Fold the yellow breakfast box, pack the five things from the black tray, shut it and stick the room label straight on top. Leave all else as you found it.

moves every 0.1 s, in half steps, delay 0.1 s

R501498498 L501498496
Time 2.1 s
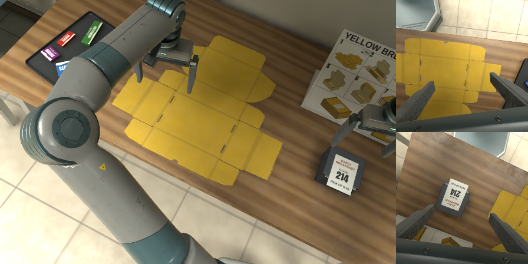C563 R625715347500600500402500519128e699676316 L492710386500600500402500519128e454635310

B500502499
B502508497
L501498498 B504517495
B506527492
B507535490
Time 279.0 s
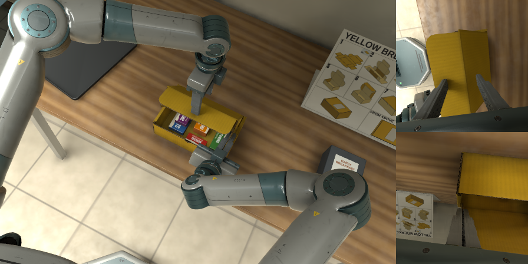C563 R545746368542542580412497548002e585672297 L518719378500600499544500590066e435636364

L494536498
L496536501
L496536505
L498536508
L499532510
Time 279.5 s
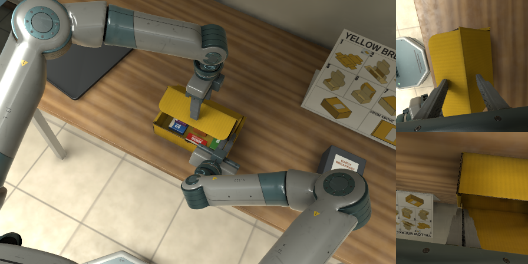C563 R545746368542542580412497548002e585672297 L518725378500600500544500590066e436639365

L501526511
L501520509
L502514507
hold
hold
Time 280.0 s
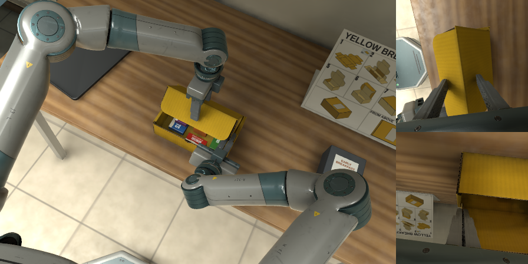C563 R545746368542542580412497548002e585672297 L519728380500600500544500590066e437641366

hold
L498504499
hold
hold
R499496497500500500515 L500506500
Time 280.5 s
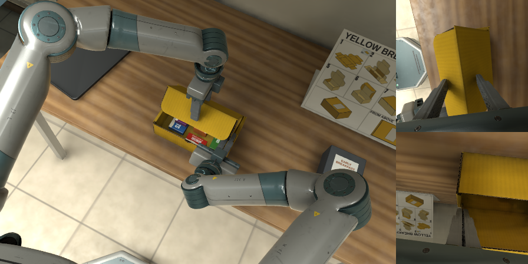C563 R545746368542542580412497548002e585672297 L519729380500600500544500590066e437641366

R496496494500500500510
R488496477 L500510500e507504498
R481496460499498502500 L500510500
R475498448499496502500 L500510500
R478498445499494504500 L500510500
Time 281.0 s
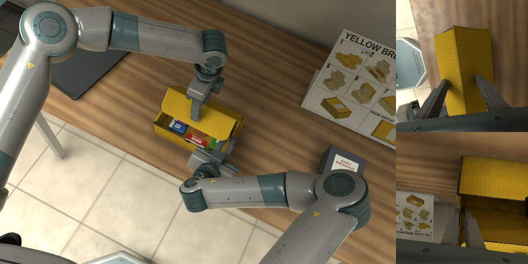C563 R543745364542542581412497547012e585672296 L519730380500600500544500590066e437641365

R491502457498488506500 L500510500
R505504470498484508500e549504446 L499512502
R519506485498480508500
R525510493498478508500e569504417
R528512503498478508500e569512411 L500504500
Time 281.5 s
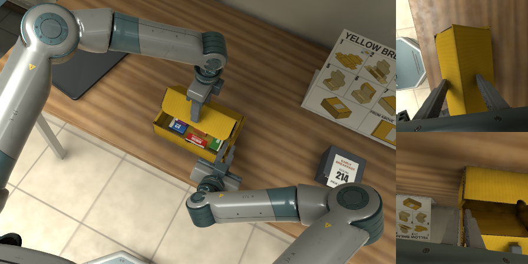C563 R543746358531545584408494538012e594673287 L519732380500600500544500590066e437642366

R530518512498480506500e562532413
R522522511e545540433 Le504506499
R512522508499492502500
Re513528479
hold
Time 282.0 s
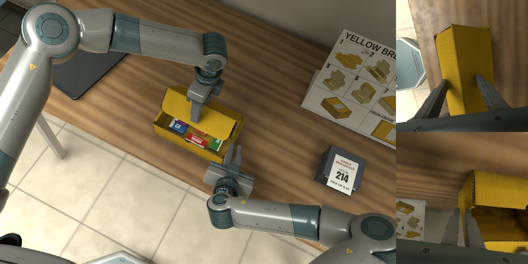C563 R547750360523547586405491530012e602679276 L519732380500600500544500590066e438642365

hold
hold
hold
L497508497505500497500
L494514494510500495500
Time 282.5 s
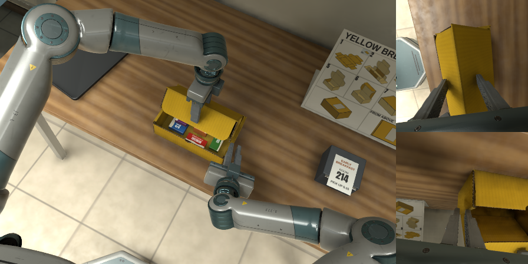C563 R547750360522546586405491530012e602680275 L519732380500600500544500590066e438642365

L492524491515500492500
L493530489518500491500
L492532487520500490500
L492532485520500490500
L492530485520500490500
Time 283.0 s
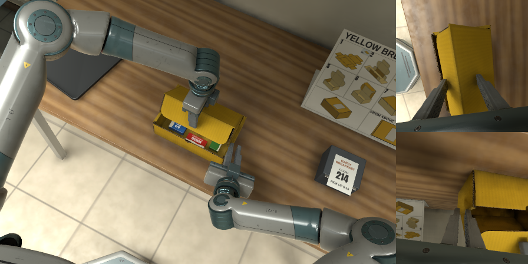C563 R547750360522546586405491530012e602680275 L518737378506599512544487589067e434639365

L492530485518502491500e502484494
L492528487515502492500
L494524487513500494500
L494518492508500496500
hold
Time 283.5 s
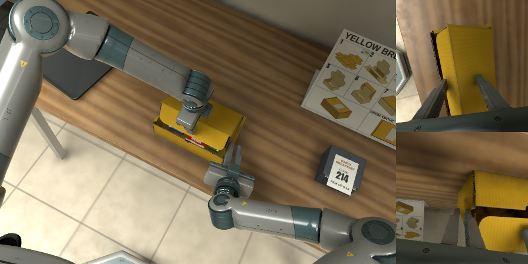C563 R547750360522546586405491530012e602680275 L517742376511597522543475587067e434635364

L497506497
hold
hold
hold
L498504499500500500500
L498508499503500499500
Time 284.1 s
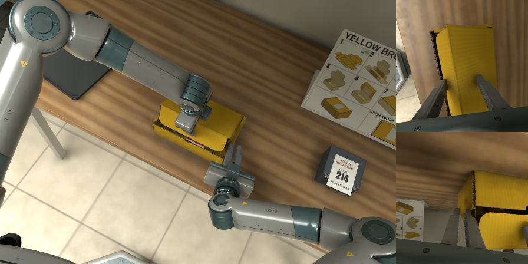C563 R547750360522546586405491530012e602680275 L517742375512597523543474586067e434635364

L499512497
L497516497503500499500
L497518497
L497518497
L497518497497500501500
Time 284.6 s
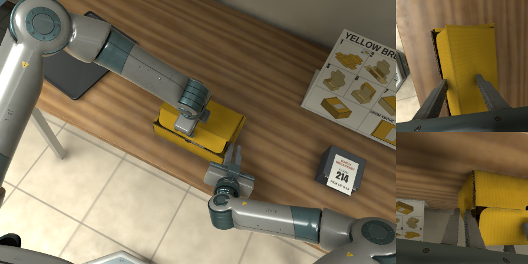C563 R547750360522546586405491530012e602680275 L517744375513596525543472586067e435636364

L497516497
L496512499
L498508499497500501500
L497506501
hold
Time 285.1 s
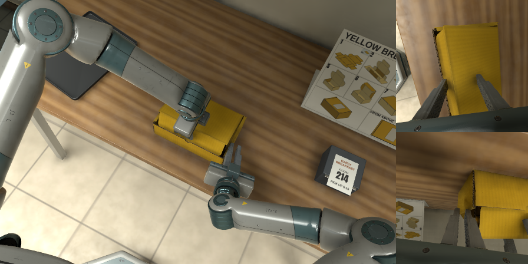C563 R547750360522546586405491530012e602680275 L516746374512596524543473586067e435637364

hold
L496506499493500502500
L494510494487500506500
L494512487480500510500
L493514483475500513500
L492514480472500514500
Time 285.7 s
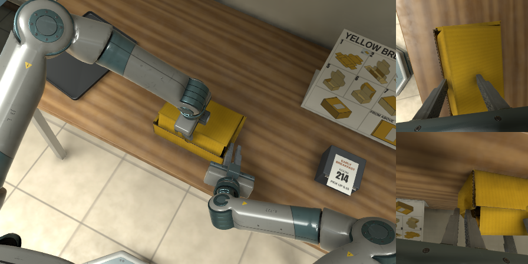C563 R547750360522546586405491530012e602680275 L516747373509598518544480588066e435640366

L490518480472500514500e510544514
L491518482473500512500
L492520485475500511500
L493520489480500508500
L496518492
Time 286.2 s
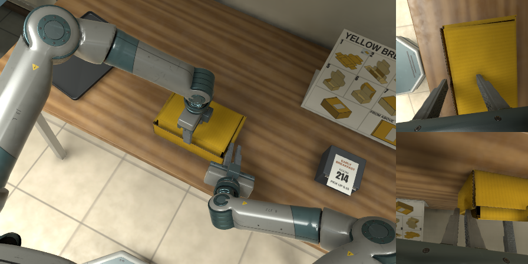C563 R547750360522546586405491530012e602680275 L515750371501600502544498590066e437648368

L497516495492500504500
L497514495
hold
L497506497
hold
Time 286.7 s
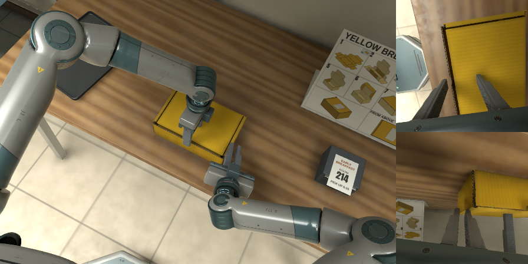C563 R547750360522546586405491530012e602680275 L515753370498600498544503590066e438650368

hold
R514488477497498491500e516510471 L499478504498492499500
R530476459496496480500e526508452 L501458511498484499500
R549472446494494467500e533508437 L505448516500472500500e501476492
R560476446495492458500e532510433 L507452517502464501500
R566484452495492452500e530516434 L507464517502458501500
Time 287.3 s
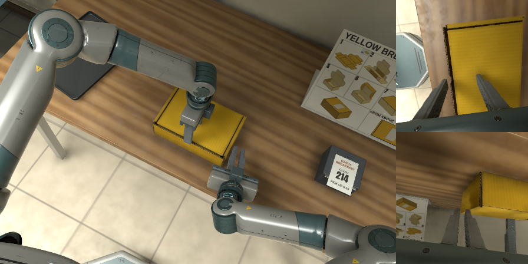C563 R552748355525546585404502527012e607681267 L515748372499600497536503593066e437647367

R569490455493492449500e529522431 L506472519502454501500
R568492459493492449500e527524431 L508476520500454500500
R567494461493492449500e525528428 L508478520500454500500
R567494461495492450500e525528424 L506480519500454500500
R568494459495492450500e523524421 L506480519502452501500
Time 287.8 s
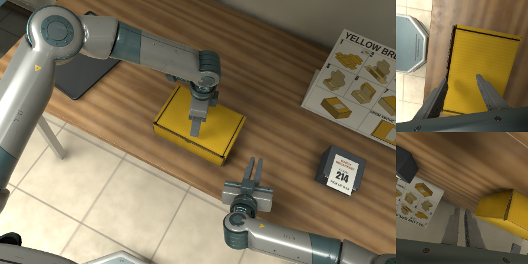C563 R565746347534540585408534521012e612685253 L517743375499600497507503600066e439644366

R571494458495490450500e521518416 L506480519502452501500
R572496458493490449500e519520409 L506480519502452501500
R575498457493490449500e516520404 L506482519502454501500
R575498457493492449500e513524401 L506482519502454501500
R575502457493492449500 L506482519502454501500
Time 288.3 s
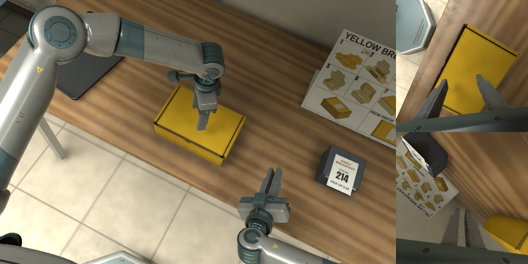C563 R579746339540531586423563513012e615689235 L519739379499600498476502597066e441641364

R576504460493492451500e507516406 L506482519501454498500
R580508461493490451500 L506480519501452498500
R582510461495490452500 L507482517501452498500
R584510460495490450500 L506480519502452501500e511510499
R585514458495490450500e497504419 L506480519502454501500
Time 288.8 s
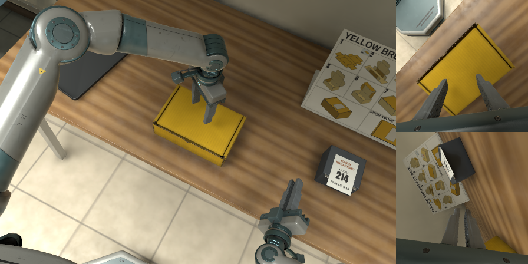C563 R595747331544521587447584506012e616691218 L521736383500600498447502585066e442640363

R585516458493490449500 L506480519502454501500
R584518460493490449500 L506480519502454501500
R585516465493492449500 L506480519502454501500
R585518473493492451500 L506482519502454501500
R587520497494492454500 L508484520500454500500e514516502
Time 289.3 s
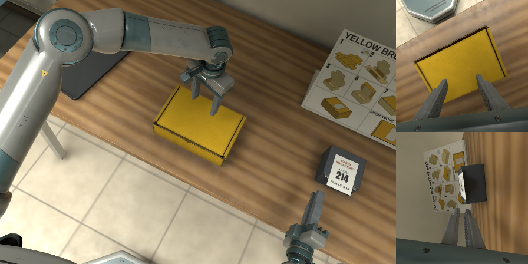C563 R612751324544510589477597500012e615691205 L522733387500600499424500564066e444641362

R586522521494492460500e501510517 L506484519500456500500
R565516527 L504488514500466500500
R537508521497498484500
hold
hold
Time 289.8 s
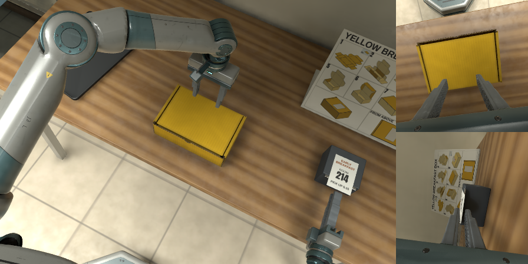C563 R625755327541504591498600496012e615692207 L524731390500600499411500545066e445642362

R501496498500500500500
hold
R498498499
hold
hold
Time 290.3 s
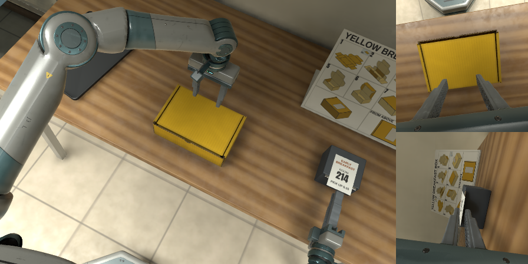C563 R625754327541504591498600496012e615692207 L524731390500600500410500544066e445642362

hold
L496498499
R496496501
L494498498
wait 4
R503498511 L498498499
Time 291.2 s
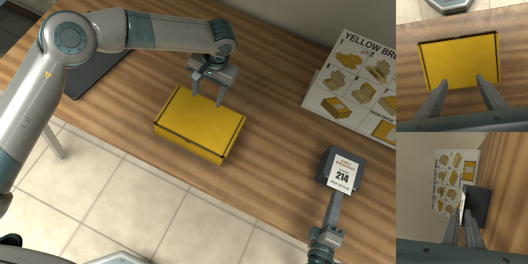C563 R625754327541504591498600496012e615692207 L523731390500600500410500544066e445642362

R508498521
R511498531
R512498533
R509500530
R507500523 L496498499
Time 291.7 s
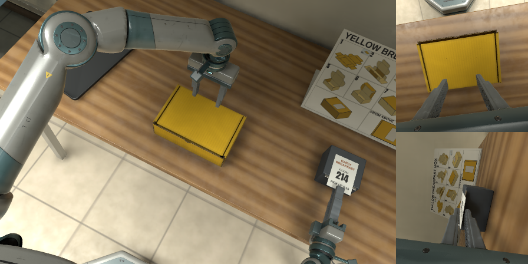C563 R627755332541504591498600496012e616693211 L524731390500600500410500544066e445642362

hold
hold
R499498502
hold
R498498499
hold
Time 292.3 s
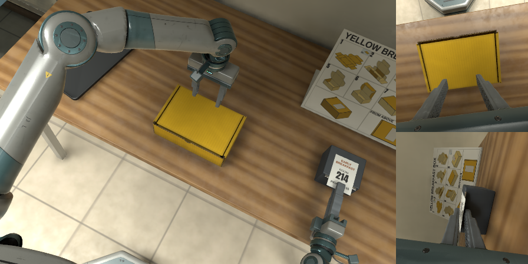C563 R628755334541504591498600496012e616693212 L523731390500600500410500544066e445642362

R496498499500500500488
hold
hold
R498496499
hold
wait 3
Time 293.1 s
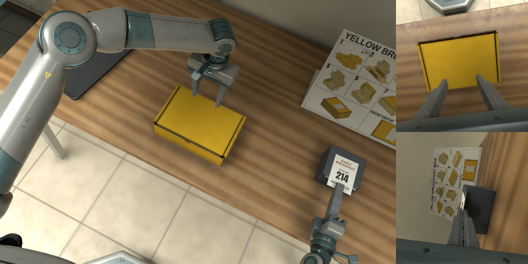C563 R628755334541504591498600496000e616693212 L523731390500600500410500544066e445642362

R498492499495500503500
R498486499491500503500
R500476500488500505500
R500466500488500505500
R500460500
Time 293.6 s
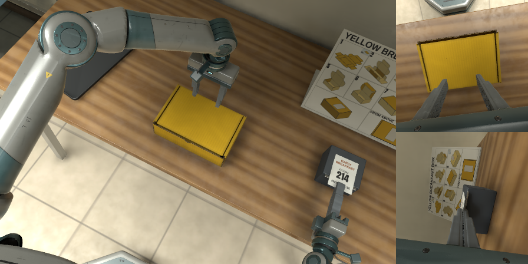C563 R628753334541509591497600492000e616692210 L523731390500600500410500544066e445642362

R499456497
R494452492
R493452489503500499500
R494452487505500497500e498484480
R494456487507500498500
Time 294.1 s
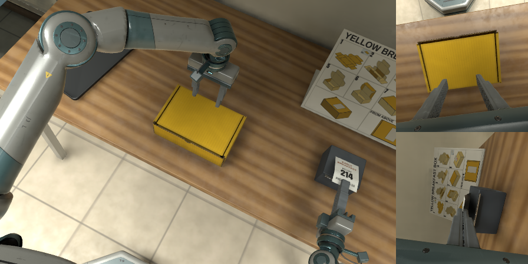C563 R628744333541511590496599490000e615687204 L523731390500600500410500544066e445642362

R495466490505500497500
hold
hold
hold
hold
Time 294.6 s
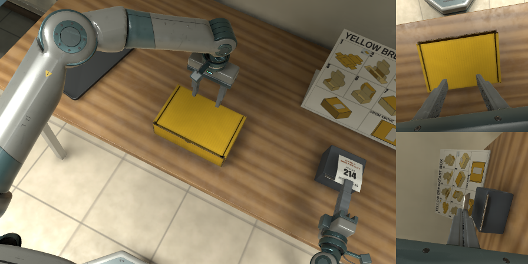C563 R627741332541509591497600492000e615686202 L523731390500600500410500544066e445641362

R480496504
R461496510
R441496519
R426494527
R406492537500502500500e508512574
